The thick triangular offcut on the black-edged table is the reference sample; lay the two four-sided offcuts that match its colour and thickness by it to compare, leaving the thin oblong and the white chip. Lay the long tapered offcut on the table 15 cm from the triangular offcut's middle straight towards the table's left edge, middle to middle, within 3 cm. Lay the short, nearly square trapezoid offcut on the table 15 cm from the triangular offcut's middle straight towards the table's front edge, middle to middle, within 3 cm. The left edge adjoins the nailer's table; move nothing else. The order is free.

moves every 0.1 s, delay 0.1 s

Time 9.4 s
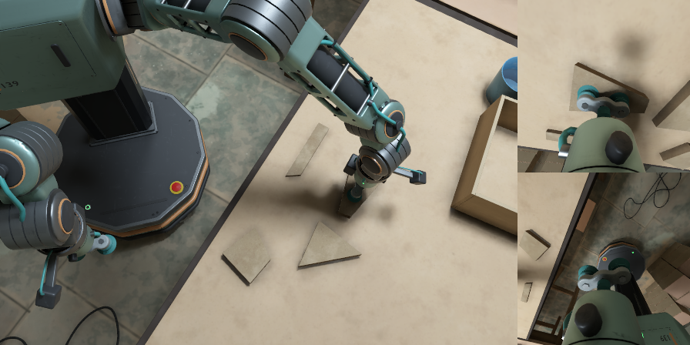C569 R434672285500600500403500477040e370605315 L557718326500600500449500414000e504612349

hold
hold
hold
L500500500500500500530
hold
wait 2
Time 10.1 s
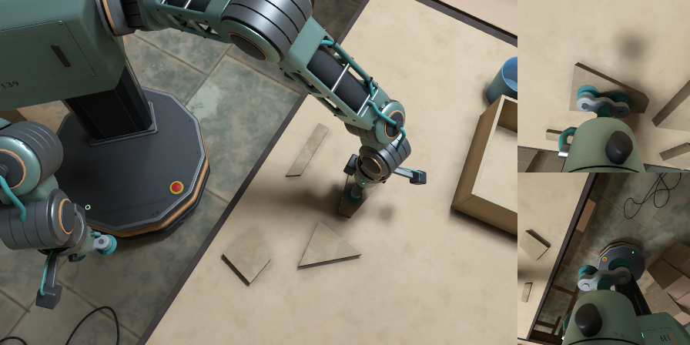C569 R434672285500600500403500477040e370605315 L557718326500600500449500414040e504612349

hold
hold
hold
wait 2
L500497500
L500492500
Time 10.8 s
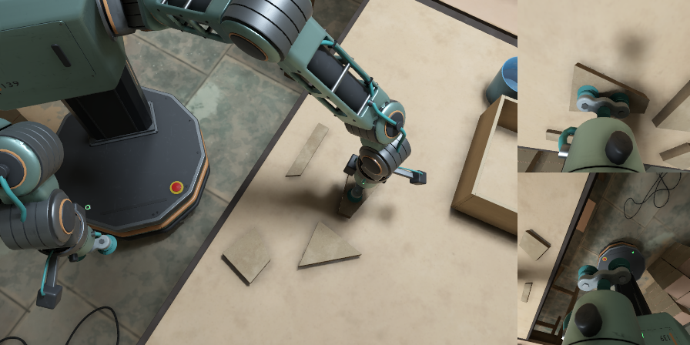C569 R434672285500600500403500477040e370605315 L557718326500600500449500414040e504612349

L499486500
L499482500
L500486500
hold
L500499500
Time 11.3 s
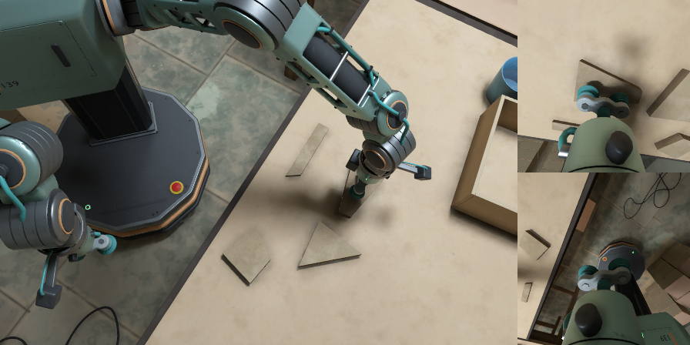C569 R434672285500600500403500477040e370605315 L557711326500600500449500414040e502608351

hold
hold
L498494499500499500500
L495487497500497500500
L488483493500496500500
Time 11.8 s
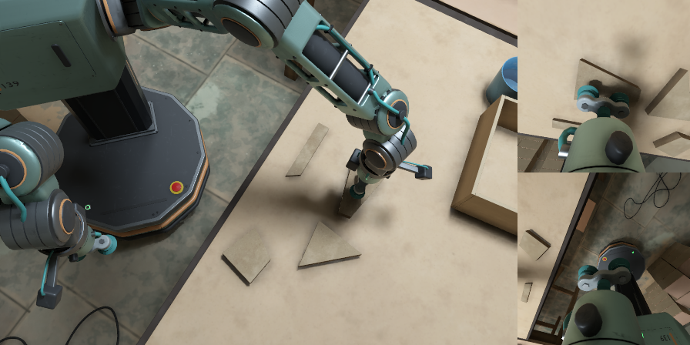C569 R434672285500600500403500477040e370605315 L557709326500600500450500413040e502607351

L482482489500495500500
L476484486501494500500
L471485482500494500500
L468488479500493500500
L465490478500492500500
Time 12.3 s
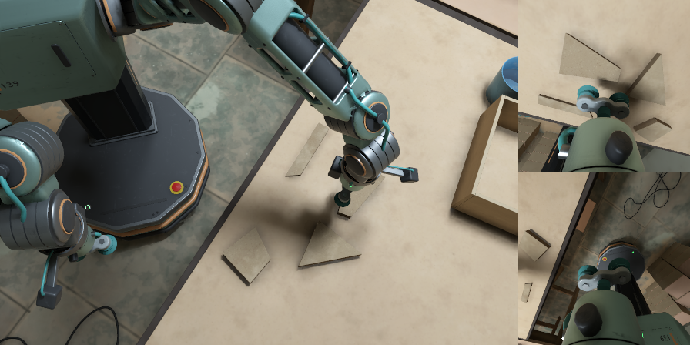C569 R434672285500600501403500477040e370605315 L545701318500600500459500409040e493599351

L463492478500492501500
L463493477500492501500
L462495476500492500500
L461497475500492500500
L461500475500492500500
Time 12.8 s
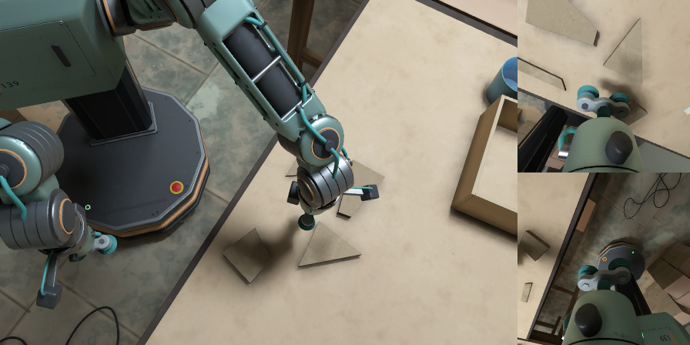C569 R434672285500600500403500477040e371605315 L525697306500600501474500403040e481594349

L463502477500492500500
L465504478500493501500
L467506480500493501500
L471509482499494500500e487505489
L476512485499495500500
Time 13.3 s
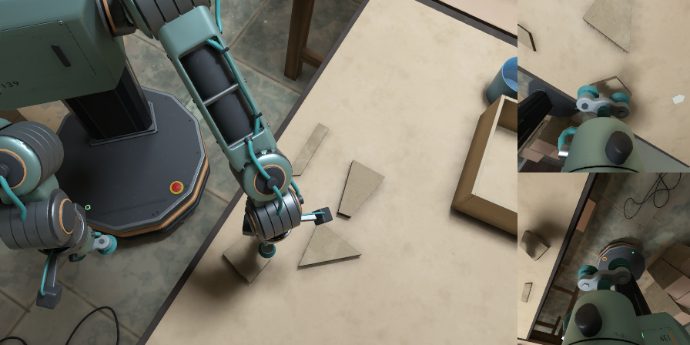C569 R434672285500600500403500477040e370605315 L505699294499600501488501401040e473595345

L483514490500495500500
L490516494500496500500
L496511497
L498504499
hold
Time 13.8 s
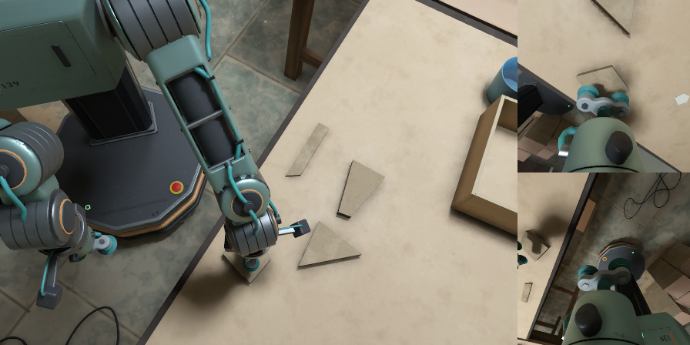C569 R434672285500600500403500477040e370605315 L499706289500600501494501400040e470598340

hold
L500505500
L499511500
L499516500
L499517500
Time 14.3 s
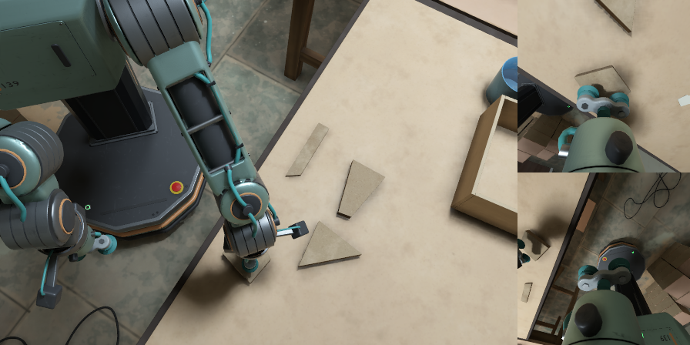C569 R434672285500600500403500477040e370605315 L498709289500600500494500400040e471600339

L499516499
L499513500
L499507500
hold
hold
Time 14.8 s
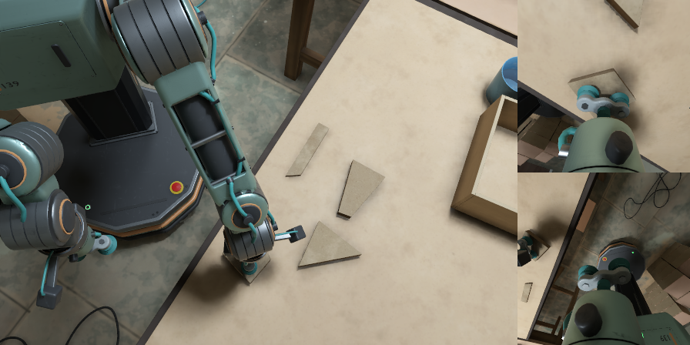C569 R434672285500600500403500477040e370605315 L498716289500600500494500400040e472604335

hold
L500500500500500500460
L500502500
L500503500
L500503500
L500503500
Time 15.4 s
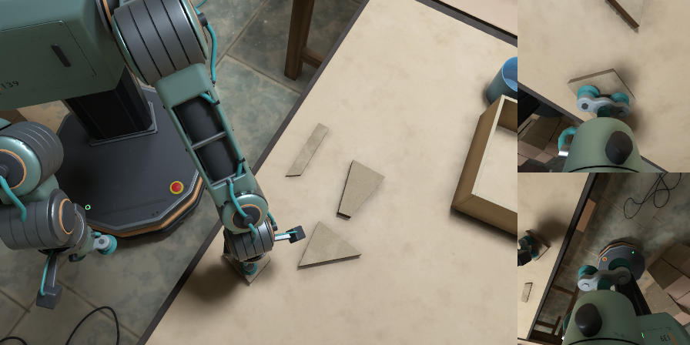C569 R434672285500600500403500477040e370605315 L498717289500600500494500400000e472604335

L500503501
L499503501
L499503500
L500504500
L500500500
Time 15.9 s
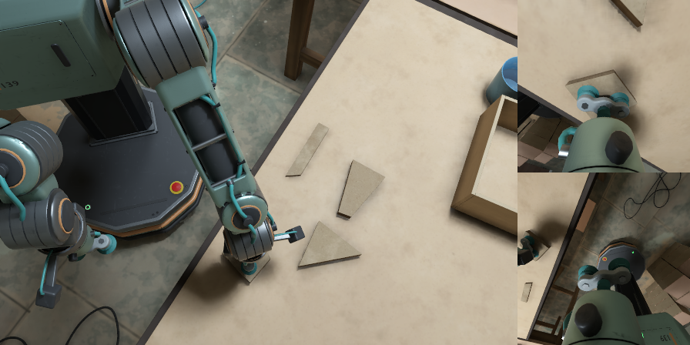C569 R434672285500600500403500477040e370605315 L498718289500600500494500400000e472605334

hold
hold
hold
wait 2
L500496500
L500491500
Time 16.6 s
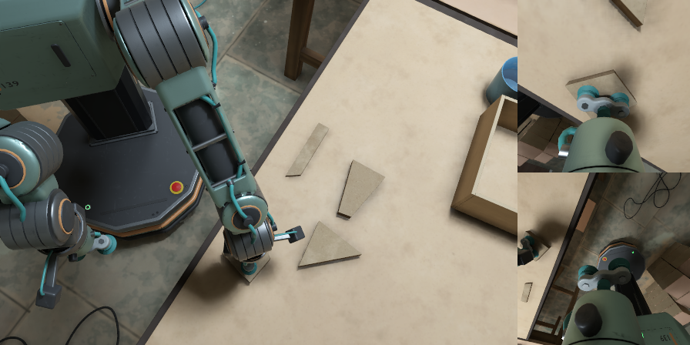C569 R434672285500600500403500477040e370605315 L498718289500600500494500400000e472605335

L501486501
L502484503
L503484508
L505485513
L507487517
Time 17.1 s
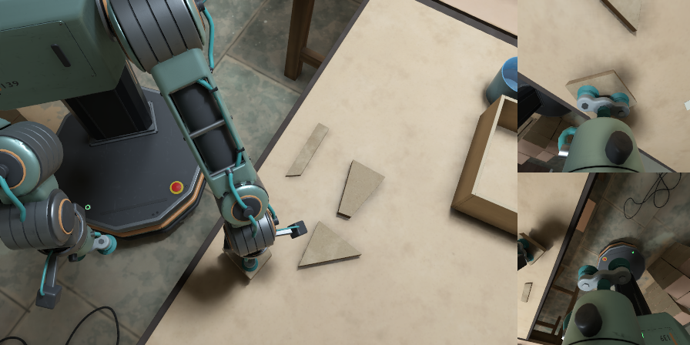C569 R434672285500600500403500477040e370605315 L499711291500600500494500400000e471600338

L507491521
L508495523
L508498523
L508501523
L508503522
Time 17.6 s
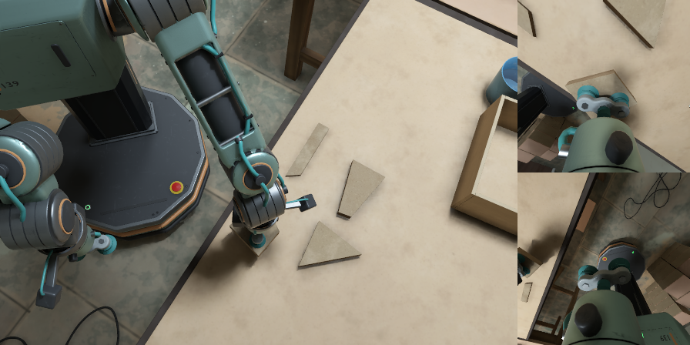C569 R434672285500600501403500477040e370605315 L502707301500600500494500400000e472594345

L507507520
L506510518
L504513513
L502514507
L501514503
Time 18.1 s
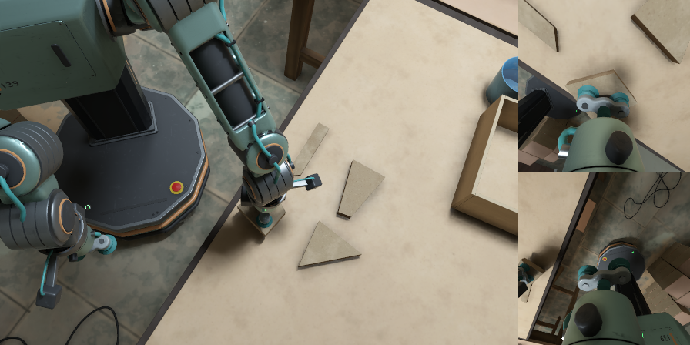C569 R434672285500600500403500477040e370605315 L506711312500600500494500400000e476594347

L501511502
L501506501
hold
hold
hold
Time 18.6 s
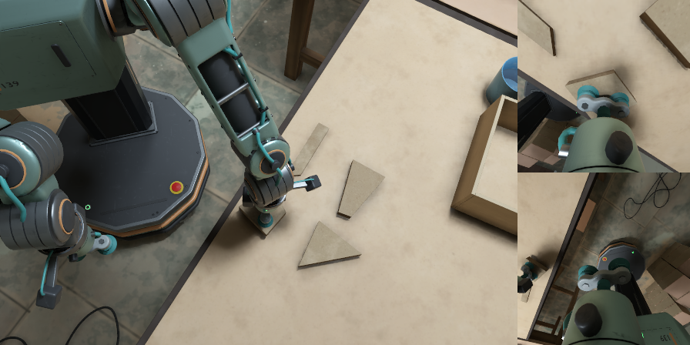C569 R434672285500600500403500477040e370605315 L506716313500600500494500400000e477597344

hold
L500501500
L500502500
L500503500
L500503500
L500503500
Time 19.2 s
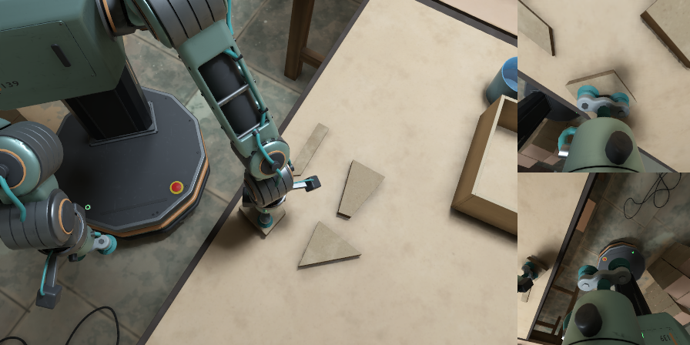C569 R434672285500600500403500477040e370605315 L506717313500600500494500400000e478597344

L500503500
L500503500
L500500500
hold
hold
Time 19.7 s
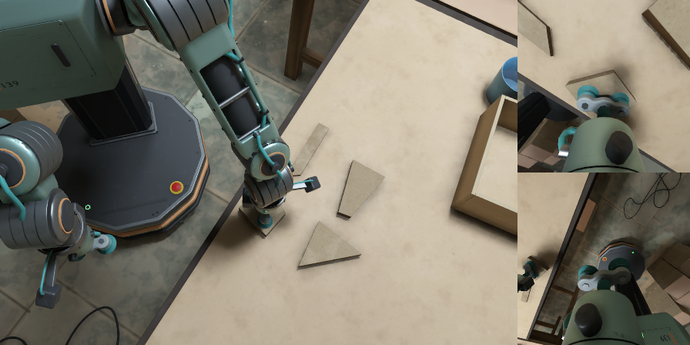C569 R434672285500600500403500477040e370605315 L506718313500600500494500400000e478598344

hold
hold
hold
L500500500500500500530
hold
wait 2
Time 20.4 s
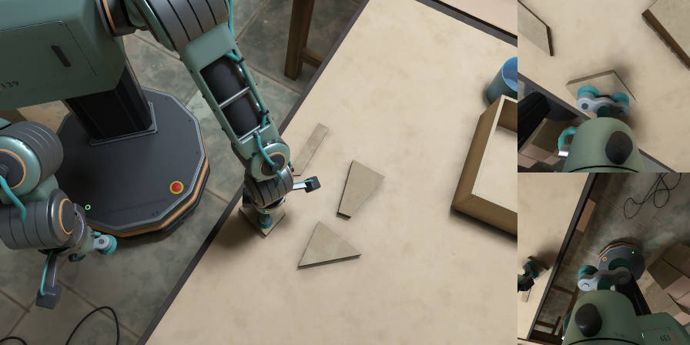C569 R434672285500600500403500477040e370605315 L506718313500600500494500400040e478598344

hold
hold
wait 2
L500498500
L500492500
L500485500
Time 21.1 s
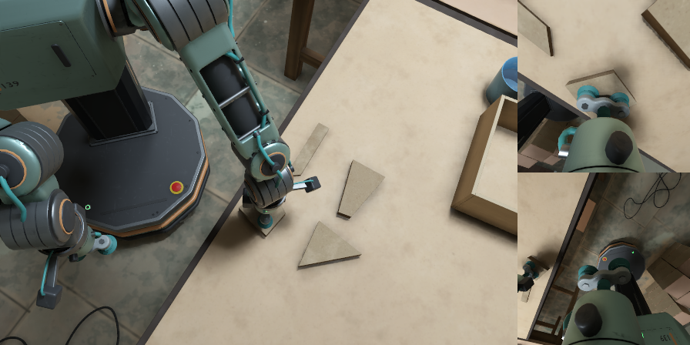C569 R434672285500600500403500477040e370605315 L506717313500600500494500400040e478598344

L499479501
L499475501
L499471502
L500469504
L500467507
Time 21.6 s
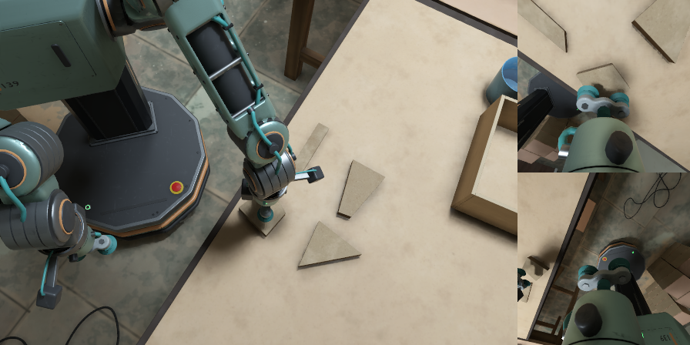C569 R434672285500600501403500477040e370605315 L506706314500600500494500400040e474591351

L500466511
L500468515
L500470518
L500473521
L499476523
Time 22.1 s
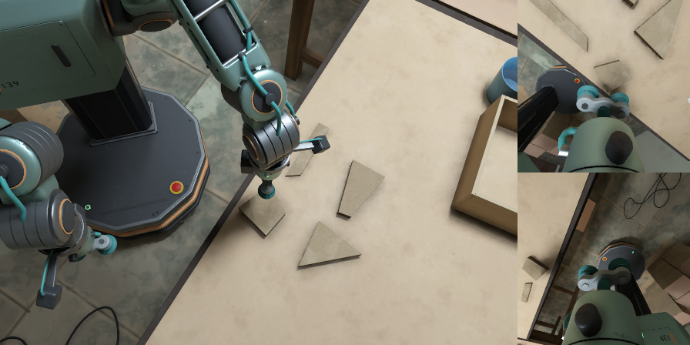C569 R434672285500600501403500477040e370605315 L506687321500600500494500400040e468581364

L499481522
L499484520
L499488518e489494514
L500491513e488496506
L500496507
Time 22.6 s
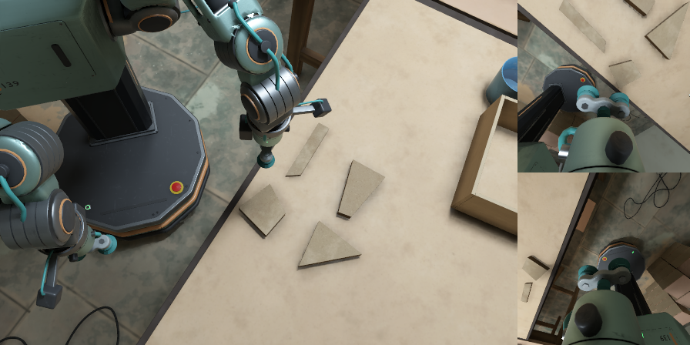C569 R434672285500600500403500477040e370605315 L506678332500600500494500400040e461575376

L500499502
L500500500
hold
hold
hold
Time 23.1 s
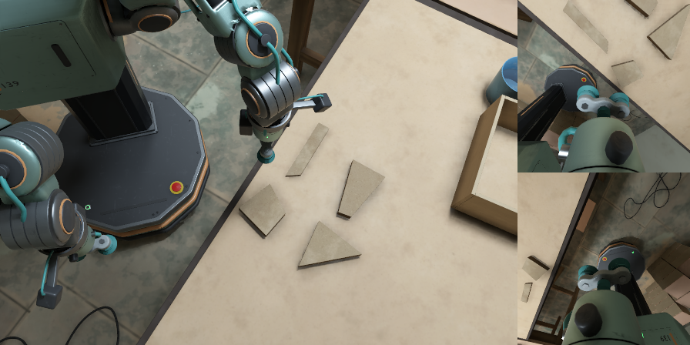C569 R434672285500600500403500477040e370605315 L506677333500600500494500400040e460575376

hold
hold
hold
hold
hold
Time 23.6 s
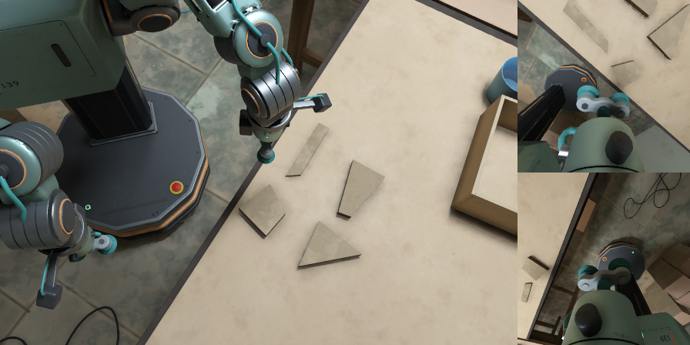C569 R434672285500600500403500477040e370605315 L506677333500600500494500400040e460575376

done
